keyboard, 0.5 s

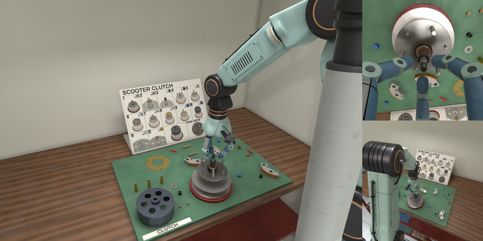R 120 489 663, 0 100 0, -97 0 25, 29, tips 0 -23 147, 20 11 147, -20 11 147. Base. Camera 654, 1 48 88, 100 -1 0

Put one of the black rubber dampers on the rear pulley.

> d33 r15 w68 q1 x9 thumb 0 2 0 index -4 -2 -1 middle 3 -3 -1
